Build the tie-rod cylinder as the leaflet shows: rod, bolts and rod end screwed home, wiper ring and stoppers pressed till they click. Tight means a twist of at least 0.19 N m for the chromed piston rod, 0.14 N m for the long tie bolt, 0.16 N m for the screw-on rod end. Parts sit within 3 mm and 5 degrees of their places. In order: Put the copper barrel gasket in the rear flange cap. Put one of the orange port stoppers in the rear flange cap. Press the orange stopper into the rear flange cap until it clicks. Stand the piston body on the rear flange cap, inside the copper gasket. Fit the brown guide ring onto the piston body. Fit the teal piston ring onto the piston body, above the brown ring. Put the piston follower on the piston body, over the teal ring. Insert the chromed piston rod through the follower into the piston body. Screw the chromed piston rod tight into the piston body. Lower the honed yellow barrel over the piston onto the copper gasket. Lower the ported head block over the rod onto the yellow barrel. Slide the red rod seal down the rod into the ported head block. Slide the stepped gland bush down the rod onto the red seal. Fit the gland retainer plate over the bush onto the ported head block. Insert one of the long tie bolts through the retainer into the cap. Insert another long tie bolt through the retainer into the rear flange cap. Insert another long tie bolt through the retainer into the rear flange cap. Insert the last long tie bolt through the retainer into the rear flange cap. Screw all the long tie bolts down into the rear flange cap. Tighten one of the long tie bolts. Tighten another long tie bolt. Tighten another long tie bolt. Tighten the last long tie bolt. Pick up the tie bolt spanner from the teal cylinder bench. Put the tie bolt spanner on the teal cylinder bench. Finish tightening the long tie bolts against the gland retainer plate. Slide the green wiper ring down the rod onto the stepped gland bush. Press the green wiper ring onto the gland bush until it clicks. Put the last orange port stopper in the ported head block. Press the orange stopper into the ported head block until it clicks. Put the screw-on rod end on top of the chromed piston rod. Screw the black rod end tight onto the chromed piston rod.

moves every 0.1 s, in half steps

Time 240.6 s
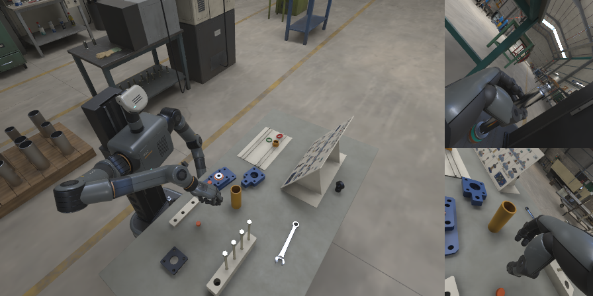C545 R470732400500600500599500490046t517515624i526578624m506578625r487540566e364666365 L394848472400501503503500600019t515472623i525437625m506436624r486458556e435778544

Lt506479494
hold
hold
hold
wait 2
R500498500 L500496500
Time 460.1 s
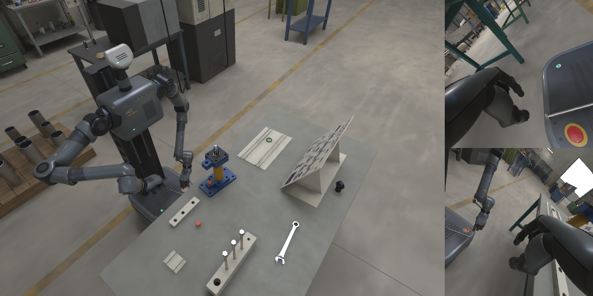C545 R401754434507599509561489578014t517525623i525567625m506544575r487540567e299700420 L409861520498600494519506598017t517477624i525431625m506456575r487460567e413750605

R500544502e500542500 L500542500e500542500
R500542500e500542500 L500540500e500540500
R500540500e500540500 L500540500e500540500
R500538500e500540500 L500540500e500540500
R500538500e500540500 L500538500e500540500
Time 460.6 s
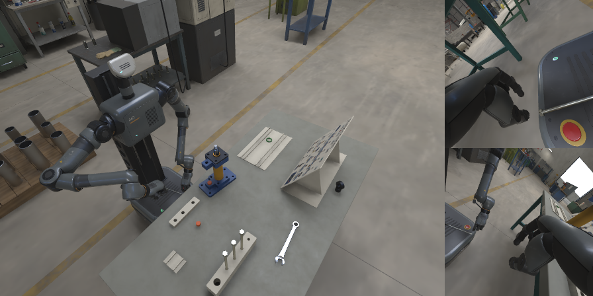C545 R401765434507599509561489578014t517525623i525567625m506544575r487540567e299711420 L409872520498600494519506598017t517477624i525431625m506456575r487460567e413761605

R500536500e500538500 L500534500e499538504
R500530500e498534500 L500528500e500536508
R500520502e498524500 L500520500e499526506
R500510502e500512500 L500512500e500514502
L500506502
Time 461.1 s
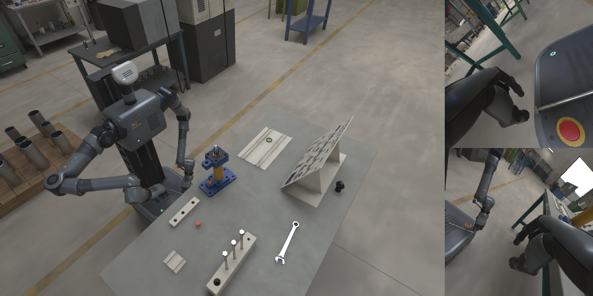C545 R401773434507599508561489579014t517525623i525567625m506544575r487540567e299719420 L409880520498600494519506598017t517477624i525431625m506456575r487460567e413769606

hold
hold
hold
L494512501500496502500t500497500i500503500
L488524502498492502500t499491500i499508500
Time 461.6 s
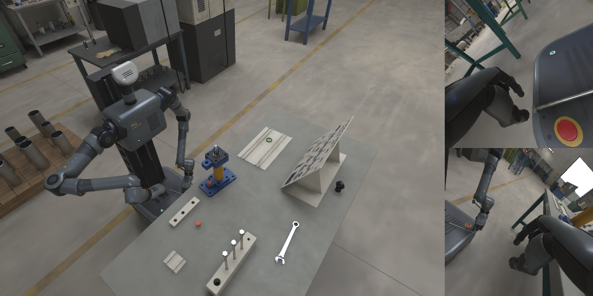C545 R401773434507599508561489579014t517525623i525567625m506544575r487540567e299719420 L408881520497600494518506598016t517476624i525432625m506456575r487460567e412769605

L484532503496490503500
L483534505498488502500t500494499i499505499m500500499r500500499
L483532505498488502500t501499500i500503500m500501500r500500499
L486528503498492500500t501496500i500504500r500500501
L492526502498496500500t500497500m500500501r500500501
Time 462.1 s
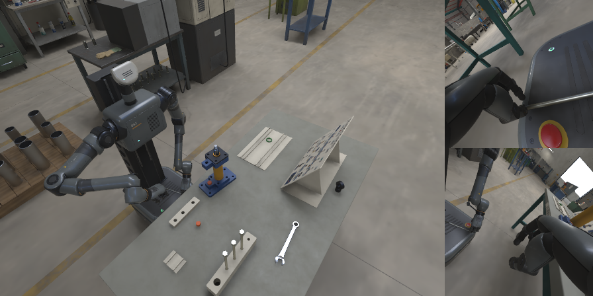C545 R401773434507599508561489578014t517525623i525567625m506544575r487540567e299719420 L404889521496600492509508599003t517468624i525440625m506457575r487460566e404772600

L496522501t500498500i500502500
L500516500t500496499i500505499m500500499r500500499
L500508500t500499500i500501500m500500499
L500504500t500497499i500503499
Lt500500501i500498500m500500501
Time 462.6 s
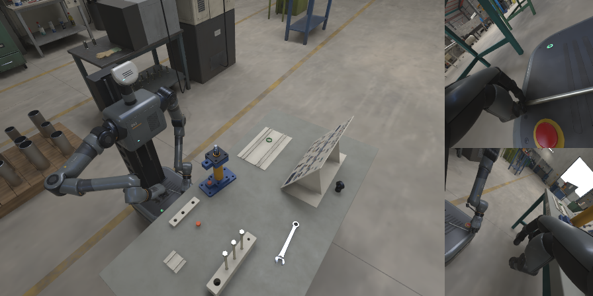C545 R401773434507599508561489579014t517525623i525567625m506544575r487540567e299719420 L404893521496600491508509599000t517464623i524445624m506456574r487460566e404774597

L506500497i500499500r500500501
L509500496
L515500493
L522500490
L526500489t499500499
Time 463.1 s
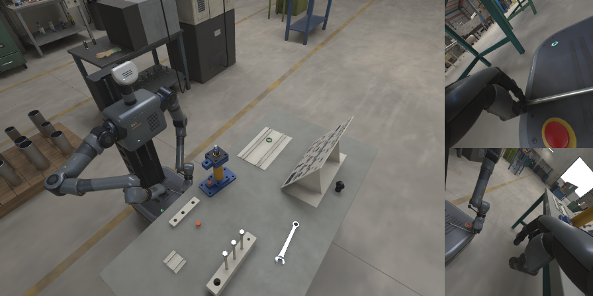C545 R401773434507599508561489578014t517525623i525567625m506544575r487540567e299719420 L408893519496600491508509599000t517464624i524443625m506456575r487460567e407774596

L524500489
L524500487
L522500490
L519500492t500499500
L513500495t501497499i500502499m500500499r500500499
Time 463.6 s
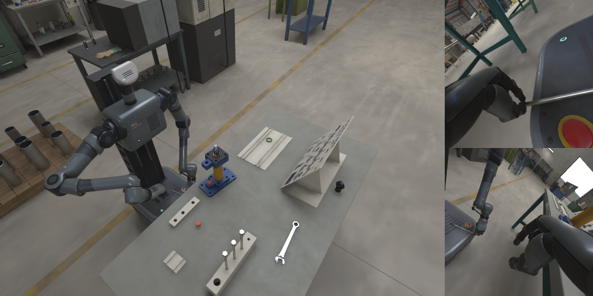C545 R401773434507599509561489578014t517525623i525567625m506544575r487540567e299719420 L413893516496600491508509599000t516464623i524443625m506456575r487460567e412774593

L509500496t501494498i499506498m500500497r500500497
hold
Lm500500497r500500497
Lm500500497r500500497
Li500503499
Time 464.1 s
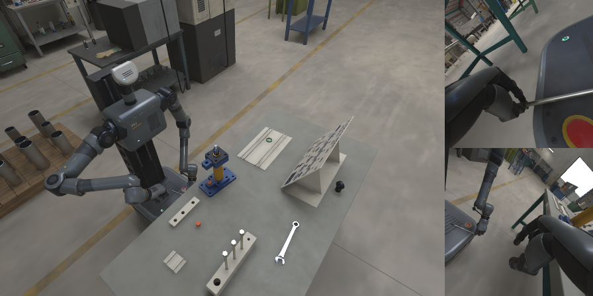C545 R401773434507599508561489578014t517525623i525567625m506544575r487540567e299719420 L414893516496600491508509599000t517460622i524446624m506456571r487460563e413774593

L500498502t500503501i500498500m500500499r500500499
L500496500502502500500t500511502i501490501m500500503r500500503
L501496494504514497500t500516501i501485501m500500505r500500505
L502498489505524495500t500514501i501487501
R500500498 L503506493504518497500t500508500
